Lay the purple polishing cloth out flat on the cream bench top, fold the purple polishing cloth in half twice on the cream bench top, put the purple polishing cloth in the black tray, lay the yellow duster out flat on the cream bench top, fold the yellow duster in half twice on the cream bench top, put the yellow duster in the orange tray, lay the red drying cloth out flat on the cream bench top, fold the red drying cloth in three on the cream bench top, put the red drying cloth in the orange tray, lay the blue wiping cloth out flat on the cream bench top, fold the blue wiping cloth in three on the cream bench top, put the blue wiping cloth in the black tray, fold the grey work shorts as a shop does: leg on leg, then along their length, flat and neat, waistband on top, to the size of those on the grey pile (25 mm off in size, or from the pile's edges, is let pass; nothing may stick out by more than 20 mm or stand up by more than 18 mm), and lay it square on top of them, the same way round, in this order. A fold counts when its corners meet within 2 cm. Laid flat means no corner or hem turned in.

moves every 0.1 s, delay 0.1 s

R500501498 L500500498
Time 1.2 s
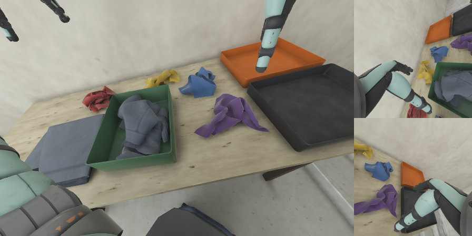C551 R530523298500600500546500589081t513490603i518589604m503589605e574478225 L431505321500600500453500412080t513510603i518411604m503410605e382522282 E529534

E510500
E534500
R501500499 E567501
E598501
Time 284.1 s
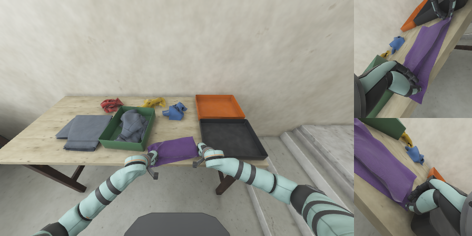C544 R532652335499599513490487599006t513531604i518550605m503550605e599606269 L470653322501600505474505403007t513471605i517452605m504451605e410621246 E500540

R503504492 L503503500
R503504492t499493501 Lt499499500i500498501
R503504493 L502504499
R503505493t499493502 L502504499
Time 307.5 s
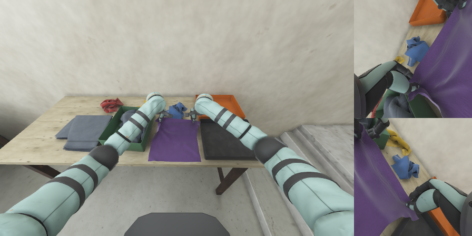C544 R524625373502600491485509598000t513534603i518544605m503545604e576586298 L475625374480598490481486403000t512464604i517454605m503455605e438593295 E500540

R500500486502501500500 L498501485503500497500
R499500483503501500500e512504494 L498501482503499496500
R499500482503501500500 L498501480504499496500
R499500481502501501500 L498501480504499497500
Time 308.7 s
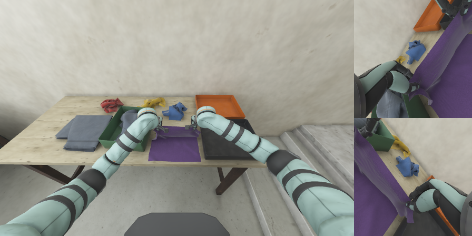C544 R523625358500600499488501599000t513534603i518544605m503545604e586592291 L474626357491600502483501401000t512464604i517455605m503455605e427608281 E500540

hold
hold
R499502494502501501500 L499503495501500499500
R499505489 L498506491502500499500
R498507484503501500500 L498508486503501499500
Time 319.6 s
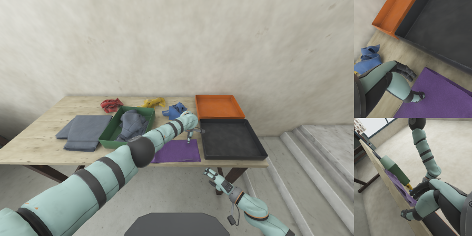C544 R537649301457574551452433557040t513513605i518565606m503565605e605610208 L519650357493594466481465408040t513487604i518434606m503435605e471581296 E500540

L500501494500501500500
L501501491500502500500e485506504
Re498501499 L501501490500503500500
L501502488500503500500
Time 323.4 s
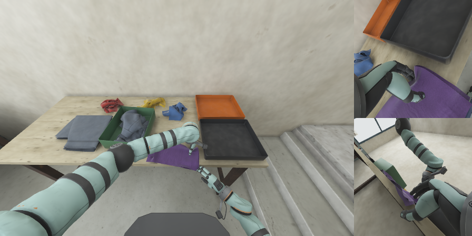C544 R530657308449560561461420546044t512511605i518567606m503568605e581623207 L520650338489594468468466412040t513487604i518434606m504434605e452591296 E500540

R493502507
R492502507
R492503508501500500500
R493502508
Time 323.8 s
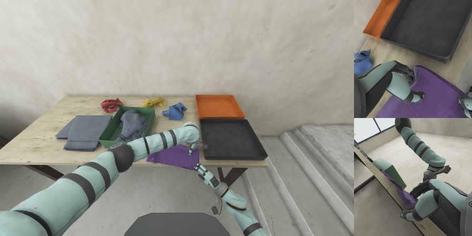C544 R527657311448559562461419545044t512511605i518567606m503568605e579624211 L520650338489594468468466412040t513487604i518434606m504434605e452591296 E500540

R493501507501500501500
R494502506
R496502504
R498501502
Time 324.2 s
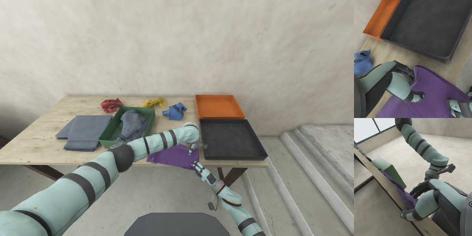C544 R524657315448558563462418544044t512511605i518567606m503568605e577626214 L520650338489594468468466412040t513487604i518434606m504434605e452591296 E500540

hold
hold
hold
R500501499t500506500i500494500m500494500
R500499498t500512500i500488500m500489500e497501497
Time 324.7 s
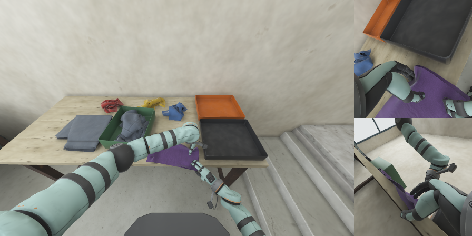C544 R523657316448558563462418544043t512511605i518567606m503567605e576626215 L520650338489594468468466412040t513487604i518434606m504434605e452591296 E500540

R499499498t500512500i500487500m500488500
R499499499t500511500i500487500m500488500
R499499499t500509500i500493500m500495500
R499499499t500503500i500495500m500495500
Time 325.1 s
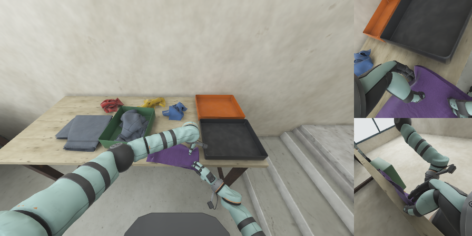C544 R523656315448558563462418544015t513525605i518552606m503553605e576626214 L520650338489594468468466412040t513487604i518434606m504434605e452591296 E500540

Rt500502500m500498500
Rt500504498i500495498m500497499
Rt501509497i499492497m500496498
Rt501509497i499492497
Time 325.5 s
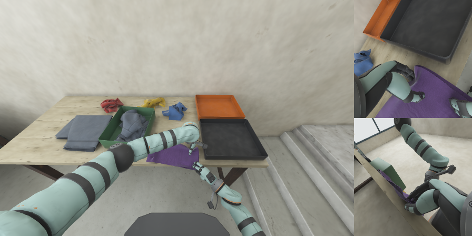C544 R523655315448558563462419544006t513530604i518546605m503550605e576626214 L520650338489594468468466412040t513487604i518434606m504434605e452591296 E500540

hold
Ri500496499
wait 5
R500500500 L500501503500502500500t500502500i500498500m500498500
R500498500499500500500 L500499508500504500500
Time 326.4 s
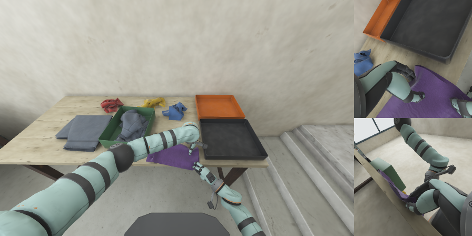C544 R523655315448558563462418544001t513532603i518544604m503548604e576626214 L520650338489594468468466412040t513487604i518434606m504434605e452591296 E500540

R499496500498500499500 L500498514500505500500
R499495500498499498500 L500497518501506500500
R498493500498498498500 L500494515502510499500
R497492502497497497500 L501491509502513499500
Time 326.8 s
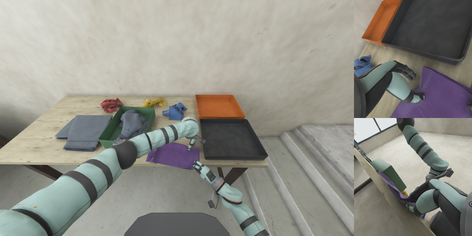C544 R523653315448561560460421546001t513532603i518544604m503547604e580625214 L520648344485594469459466415043t512489604i518433606m504432605e455588297 E500540

R496492502497496497500 L501489506503514498500
R496491502497495497500 L501488505503515498500
R496491502497495497500 L501488505503515498500
R496491502496495497500 L500489505502515498500
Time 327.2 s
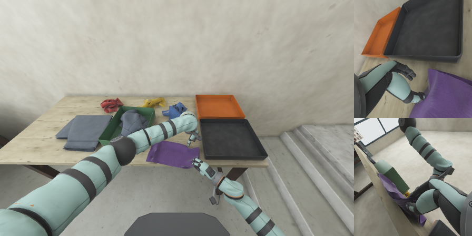C544 R521648316448566554454425547001t513532603i518544604m503547604e591622221 L521643348482596477441470425043t512489604i518433606m504432605e455586299 E500540

R496490503496495496500 L499489505502515498500
R496490503497495496500 L500488504502515498500
R495491503497495496500 L500489502502515498500
R495491504496495496500 L499489501502515497500
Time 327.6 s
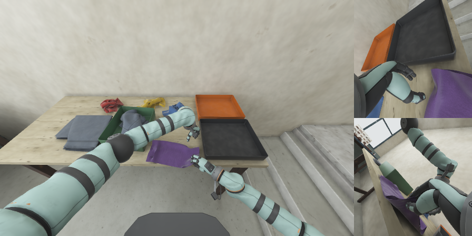C544 R519644318448572547446430547001t513532603i518544604m503547604e604614235 L521637350480597484424475440043t512489604i518433606m504432605e453583300 E500540

R494490504496495496500 L499489500501515497500
R495490504496495495500 L500490500501515497500
R495491504496495495500 L499490500501515497500
R496492504496495495500 L499490500501515497500
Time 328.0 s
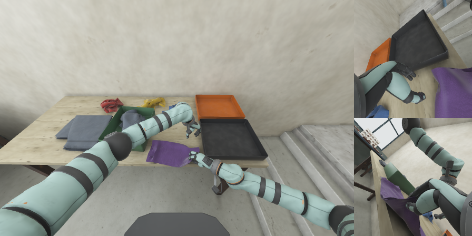C544 R517640320450578539438437547001t513532603i518544604m503547604e613601254 L521633351482598491411480459043t512489604i518433606m504432605e451582301 E500540

R497493503497496496500 L499492500501512498500
R497495502498497497500 L500495500501508498500
R498497500499498498500 L500497499501504499500
hold
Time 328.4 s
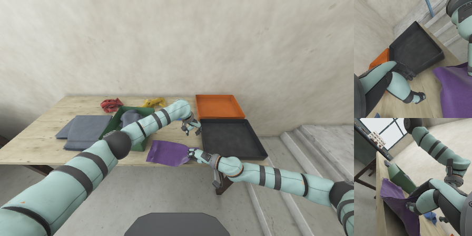C544 R516637321453582533433442546001t513532603i518544604m503547604e615591266 L521629351484599496405483474043t512489604i518433606m504432605e451581301 E500540

hold
hold
R499501500
hold
L499500499
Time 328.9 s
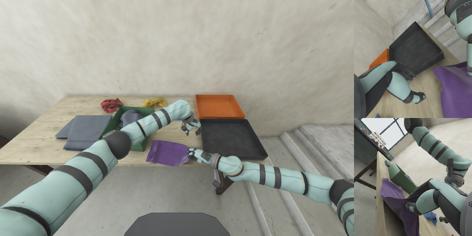C544 R516637321453582533432443546001t513532603i518544604m503547604e615590267 L521629351483599496405483474043t512489604i518433606m504432605e451581301 E500540

hold
L499500498
hold
hold
R500502498500501501500 L500502498499498501500
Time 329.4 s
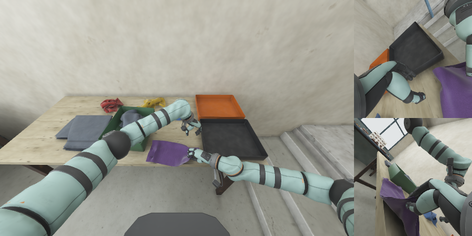C544 R516637321453582533432443546001t513532603i518544604m503547604e615590267 L521629351483599496405483474043t512489604i518433606m504432605e450581301 E500540

R501504497501502502500 L501504497499495501500
R502506496503503502500 L501505496499491502500
R502507496503504503500 L501506495499489502500
R502508496503504504500 L502506496498488502500
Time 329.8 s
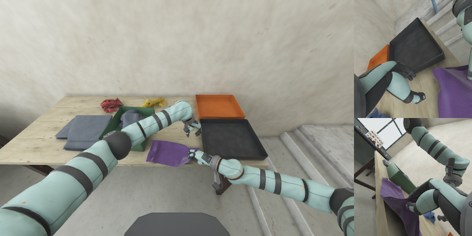C544 R517638320452580536436440547001t513532603i518544604m503547604e615594263 L521630350481598492408480465043t512489604i518433606m504432605e451582301 E500540

R503509496504504504500 L502507496498488503500
R502508497504504504500 L503507495498488503500
R502509497503505503500 L503507495498488503500
R502509496503505503500 L502507495499488503500
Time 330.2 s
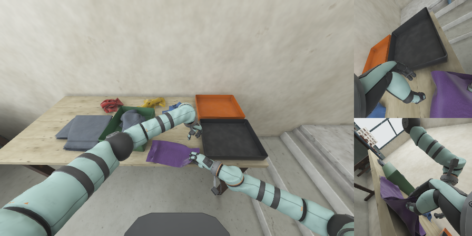C544 R518642319449575543442434548001t513532603i518544604m503547604e611605250 L523633348479597485417475450043t512489604i518433606m504432605e452582301 E500540

R503509496504504504500 L502507495499488502500
R503509496504504504500 L502507495498489502500
R504509496503505503500e468524460 L501507495498489503500
R503509496503505503500e464521463 L501507496499488503500
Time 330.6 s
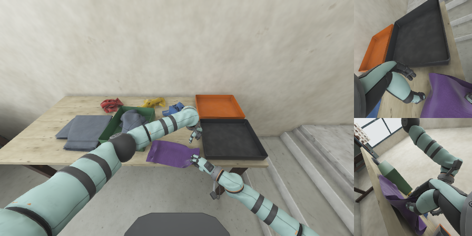C544 R520645318448570550449428548001t513532603i518544604m503547604e602616234 L524636346479595479429470437043t512489604i518433606m504432605e455583300 E500540

R503510496503505503500 L502506496499488503500
R502508497503504503500 L502505496499491502500
R501506498502503502500 L502504497499494501500
R500503499 L501503498
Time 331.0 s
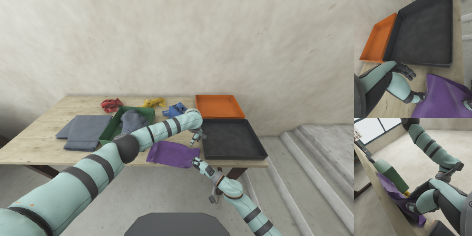C544 R521648317448565556456424548001t513532603i518544604m503547604e588623220 L525639345479594474441466427043t512489604i518433606m504432605e458583300 E500540

L500501499500499500500
hold
hold
hold
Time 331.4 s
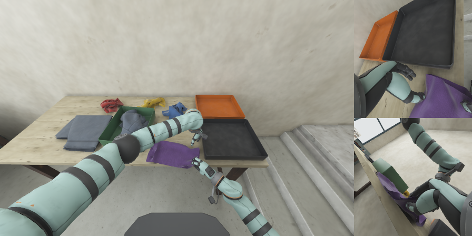C544 R521649317449565556456424548001t513532603i518544604m503547604e586624219 L525639345479594473442466426043t512489604i518433606m504432605e458583299 E500540

L500503497500500498500e495499502
L500505496501499496500
L500508495501499493500
L502510493501499491500
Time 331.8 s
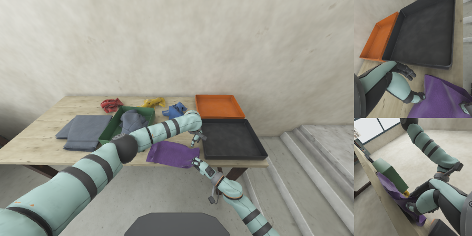C544 R521649317449565556456424548001t513532603i518544604m503547604e586624219 L525640343483595474442469425043t512489604i518433606m504432605e456583300 E500540

L502512492501499490500
L503512492501499490500
L502511495501499494500
R500501499 L500510498
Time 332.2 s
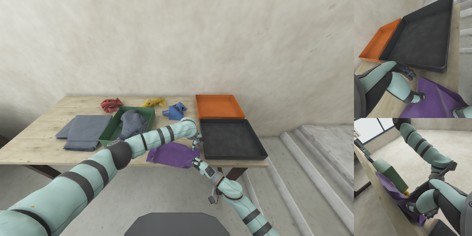C544 R521649317449565556456424548001t513532603i518544604m503547604e586624219 L527645341497597475439479424043t512489604i518433606m504432605e450589297 E500540

L500510498
L499511499
L499509499
L499507499
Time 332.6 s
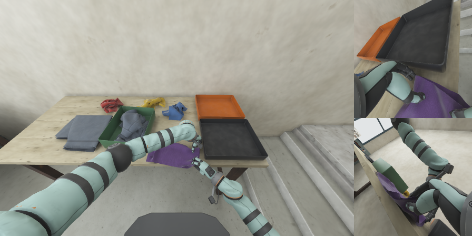C544 R521648317449565556456424548001t513532603i518544604m503547604e586623219 L527649340498597475439479423043t512489604i518433606m504432605e451591296 E500540

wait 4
L500502499
hold
L500502499
hold
hold
L499503498t500494500i500506500m500506500
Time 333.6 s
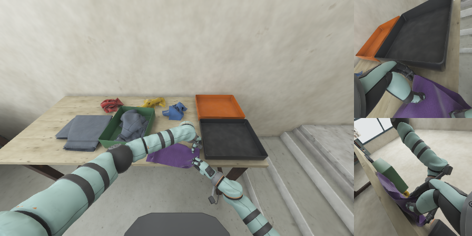C544 R521648317449565556456424548001t513532603i518544604m503547604e586623219 L527650340498597475439479423043t512489604i518433606m504432605e451592296 E500540

L499504497t500488500i500512500m500511500
L499504497t500488500i500513500m500512500
L499504497t500489500i500513500m500512500
L499505496t500491500i500507500m500505500
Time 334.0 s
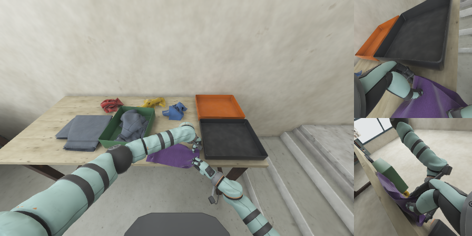C544 R521648317449565556456424548001t513532603i518544604m503547604e586623219 L527651340498597475439479423021t513478604i518445606m504444605e451593295 E500540

L500504496500500499500t500497500i500505499m499505500
L500503497t500497500m499503500
Lt500498499i500505499m500501500
Lt501493498i499507498m500501499
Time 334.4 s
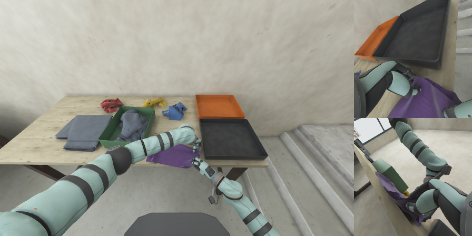C544 R521648317449565556456424548001t513532603i518544604m503547604e586623219 L527652338499597475439480424009t513472605i518451605m503451605e450594295 E500540

Lt501491497i499508498m500502499
Lt501493498
hold
Lt500498499i500502499
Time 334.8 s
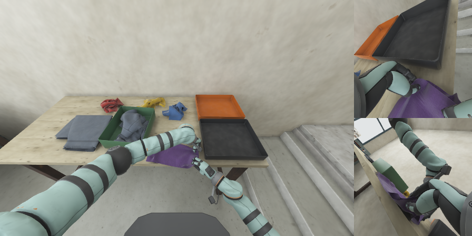C544 R521648317449565556456424548001t513532603i518544604m503547604e586623219 L527652338499597475439479423001t513468603i517456604m503452604e450594295 E500540

Lt500500501i500501500m500499501
hold
Lt500499500
Lt500498499i500502499m500501500
hold
Li500502500
hold
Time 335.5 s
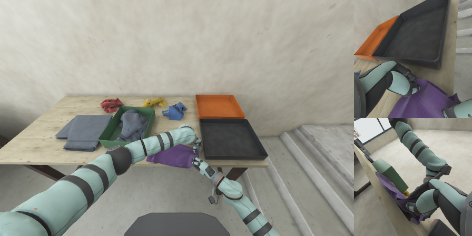C544 R521648317449565556456424548001t513532603i518544604m503547604e586623219 L527652338499597475439479423001t513468604i517456605m503452605e450594295 E500540

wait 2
R500500500500499500500 L499499502501502500500
R501497502500498500500 L499495504501503500500i500502499
R503494504499498499500 L500492506501505499500
R504493505499497498500 L500490508501507499500
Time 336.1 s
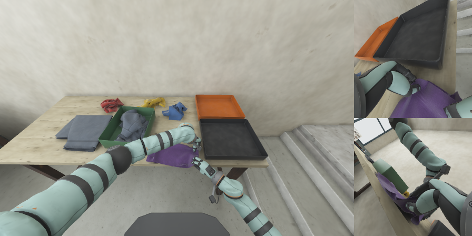C544 R522647318448565555456424547001t513532603i518544605m503547604e588623220 L527651339498597476437480425001t513468604i518456605m503453605e450593295 E500540

R504492506499496499500 L500488509501507499500
R503492505499496499500 L500488509501507499500
R504492506499496498500 L501489509502508499500
R505490507499496498500 L502488509502508499500
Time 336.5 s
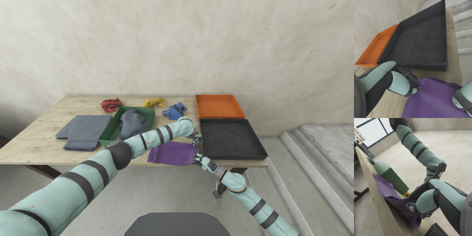C544 R523644320447567552451426546001t513532603i518544605m503547604e597619228 L527645344497597478429482432001t513468604i518457605m503453605e451589297 E500540

R507490508498495498500 L503489510502509498500
R507492509498494497500 L503490510502511497500
R507491510498494497500 L504489510502512497500t500497499m500501500
R508491510498494498500 L504490510502511497500t500496499i500503499
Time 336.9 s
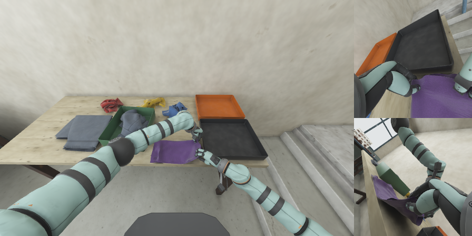C544 R526639324446570546445429544001t513532603i518544605m503547604e606613238 L528640348497598481419486443001t513469604i518457605m503453605e454586299 E500540

R509494508498495498500 L506492508502509498500t501495499
R510496505498496498500 L508495505501507499500i500504498m500501499
R511497503499496498500 L510497503501504499500t501493498i499505498m500502499
R511499503499497498500 L511498502501503499500i499506498
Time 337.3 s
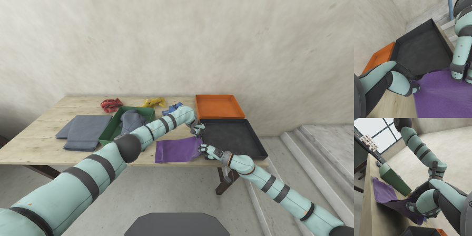C544 R530636328445574539440432542001t513532603i518544605m503547604e611607244 L531637352497599483411490455001t513468604i518457605m503453605e461582299 E500540

R511499503499497498500 L510498502501503499500t501494498i499505498
R511499503499497498500 L510498502500502499500t501495499
R508500502499498498500 L508498501501502500500t501496499i500504499
R505500501 L506499500t501495499
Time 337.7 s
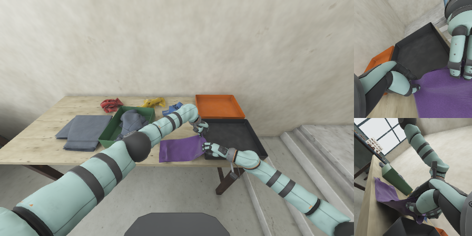C544 R535636329445576535436435540001t513532603i518544605m503547604e613604246 L536636353498599484409491459000t513468604i517456605m503454604e470577298 E500540

R502500500500499499500
L500500500500500500500t500497499i500503499m500501500
R499501499500500500500
L499500499
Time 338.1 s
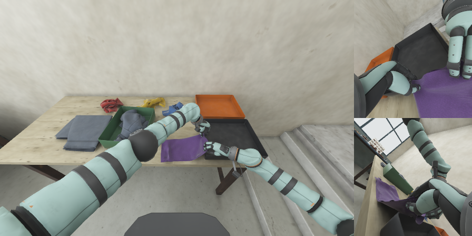C544 R537636330446577534434436540001t513532603i518544605m503547604e614603247 L538635354497599484409491460000t513468604i518457605m503454604e475573296 E500540

Li499503499
Lt500496499
hold
hold
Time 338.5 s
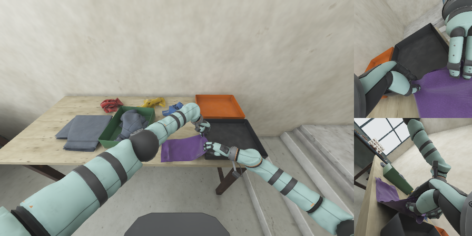C544 R537636330446577534434436540001t513532603i518544605m503547604e614603247 L538635354497599484409491460001t513469604i518457605m503454605e475574296 E500540

R499500499
R499499499 L499499499
hold
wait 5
L498500499
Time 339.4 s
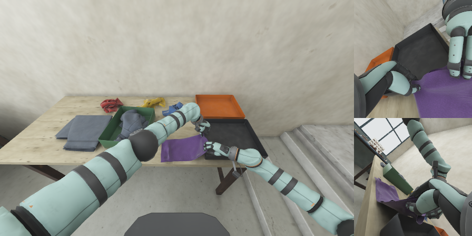C544 R537635330446577534434436540001t513532603i518544605m503547604e614603247 L538635354497599484409491460001t513469604i518457605m503454605e474574297 E500540

R496499499499498498500t501507498i500495498m500498500 L496499500501502499500t501495499i500504499e493498504
R492497500498496496500t501508498i500494498 L492497500501505499500
R489495500498494493500 L487495499501507499500t501494498i500505498m501502500
R486494500497492492500t501508497 L484494497501509498500
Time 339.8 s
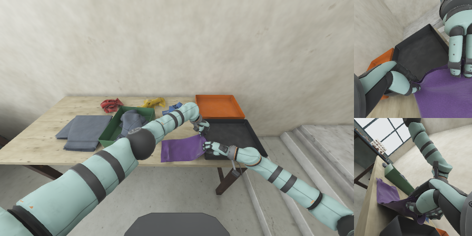C544 R535635330447579531432438539000t513533603i518544605m503547604e615601250 L536634354497599485407492463001t513469605i518457606m503454605e471574298 E500540

R485493500497491491500t501509497i499493497m500498499 L483493498501510498500t500493498i499505498
R485492500497491491500 L483493499501511498500t500491497i499506498m500503499
R485492500496491491500e498478530 L484493499501511498500t501490497i499507498
R484493499496491491500 L484493499501510498500t501492498i499506498
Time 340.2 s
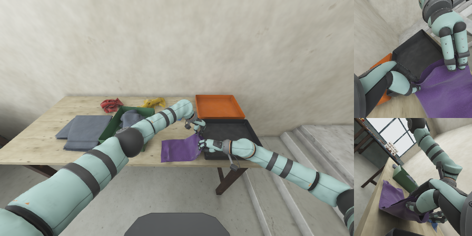C544 R530632330454586521420450532000t513533603i518544605m503546604e617590263 L530631354498599488403495477000t513468604i518457606m504455605e461576301 E500540

R484493499496491490500 L484493499501510498500t501490497i499507497e485498505
R485493499496492490500 L484494499501510498500t501487496i499508497m500504499
R485493499496492491500 L484494499501510498500t501486495i499509496m500504498
R484493499497491491500 L484494499502510498500t501485495
